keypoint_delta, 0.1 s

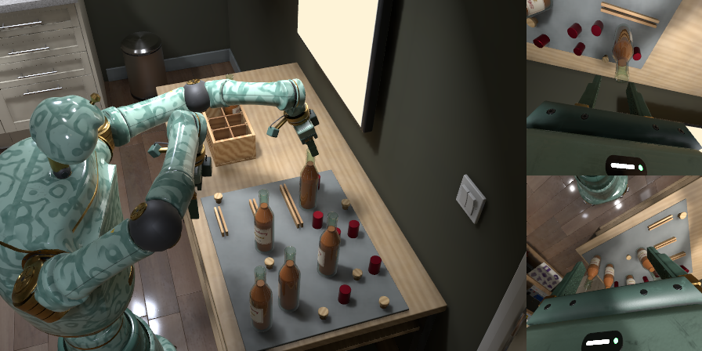R -175 980 948, 0 100 0, -2 0 100, 110. L 124 1064 1224, 32 94 10, -29 0 96, 46. Base. Camera 2161, -1 69 72, 100 1 0

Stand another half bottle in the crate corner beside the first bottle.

R499500500 L500506502500501498500501498 B500500500
